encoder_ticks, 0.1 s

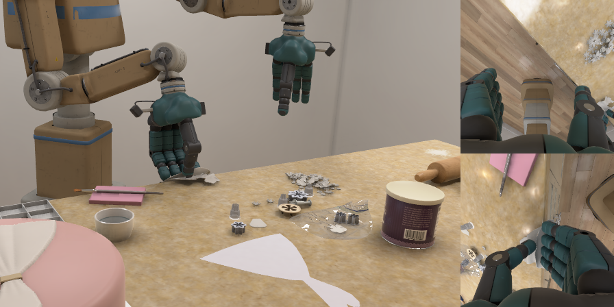R joints 5 5 110 -10 -100 -136, 461 -322 30, 24 -24 -94, -66 67 -34, 10, tips 0 -16 178, 43 19 183, 14 19 183, -14 19 183, -43 19 183. L joints 71 -7 30 8 -95 114, 664 -9 155, 0 0 -100, 0 -100 0, 156, tips 0 97 180, 43 -93 183, 14 -93 183, -14 -93 183, -43 -93 183. Torso joints 691. Camera 815 -1515 456, -19 94 -30, 97 22 6
2100,2102,3301,1937,912,499,10,0,-16,178,43,19,183,14,19,183,-14,19,183,-43,19,183,2859,1968,2385,2141,961,3347,156,0,97,180,43,-93,183,14,-93,183,-14,-93,183,-43,-93,183,691

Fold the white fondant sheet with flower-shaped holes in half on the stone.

2102,2106,3299,1941,910,501,6,0,-15,177,43,18,183,14,18,183,-14,18,183,-43,18,183,2860,1968,2382,2141,963,3347,156,0,97,180,43,-93,183,14,-93,183,-14,-93,183,-43,-93,183,691
